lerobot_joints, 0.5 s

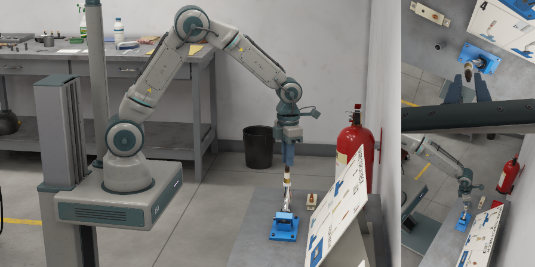R joints -20 28 -1 105 1 47 -12, 526 164 213, 0 0 -100, 52 -85 0, 21. Torso joints 577. Base. Camera 743 -1686 918, -24 92 -31, 97 25 -3
{"j1.pos": -19.9, "j2.pos": 27.6, "j3.pos": -0.8, "j4.pos": 105.1, "j5.pos": 0.6, "j6.pos": 47.2, "j7.pos": -12.4, "grip.pos": 19, "t1.pos": 576.6, "forward.pos": 0.0, "left.pos": 0.0, "turn_left.pos": 0.0}

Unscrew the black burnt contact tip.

{"j1.pos": -19.9, "j2.pos": 29.8, "j3.pos": -0.6, "j4.pos": 106.2, "j5.pos": 0.6, "j6.pos": 43.8, "j7.pos": -12.4, "grip.pos": 19, "t1.pos": 576.7, "forward.pos": 0.1, "left.pos": 0.0, "turn_left.pos": 0.0}
